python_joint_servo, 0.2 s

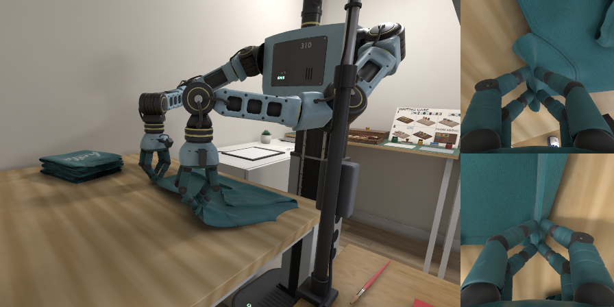R joints 49 45 -64 88 62 -84 34, 493 -247 873, 0 0 -100, 100 7 0, 0, tips 18 -5 132, 19 10 132, -19 7 133, -19 -7 131. L joints 50 3 -49 60 38 -95 13, 544 50 893, 0 -1 -100, -90 44 0, 0, tips 18 2 131, 19 -14 131, -19 -10 132, -19 5 132. Torso joints 780. Base. Camera 863 480 1114, -68 -71 -21, -73 69 4
right.servo_j([0.854, 0.788, -1.115, 1.542, 1.088, -1.470, 0.598])
right.gripper.move(0.000)
right.move_thumb(0.018, -0.005, 0.132)
right.move_index(0.019, 0.010, 0.132)
right.move_middle(-0.019, 0.007, 0.133)
right.move_ring(-0.019, -0.007, 0.131)
left.servo_j([0.878, 0.057, -0.854, 1.054, 0.657, -1.666, 0.229])
left.gripper.move(0.000)
left.move_thumb(0.018, 0.002, 0.131)
left.move_index(0.019, -0.014, 0.131)
left.move_middle(-0.019, -0.010, 0.132)
left.move_ring(-0.019, 0.005, 0.132)
torso.move(0.780)
base.move(0.000, 0.000, 0.000)

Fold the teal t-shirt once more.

right.servo_j([0.851, 0.797, -1.113, 1.560, 1.090, -1.475, 0.605])
right.gripper.move(0.001)
right.move_thumb(0.018, 0.024, 0.111)
right.move_index(0.019, -0.033, 0.098)
right.move_middle(-0.019, -0.036, 0.097)
right.move_ring(-0.019, 0.032, 0.099)
left.servo_j([0.858, 0.075, -0.837, 1.139, 0.649, -1.720, 0.328])
left.move_thumb(0.018, -0.025, 0.111)
left.move_index(0.019, 0.027, 0.102)
left.move_middle(-0.019, 0.033, 0.098)
left.move_ring(-0.019, -0.035, 0.098)
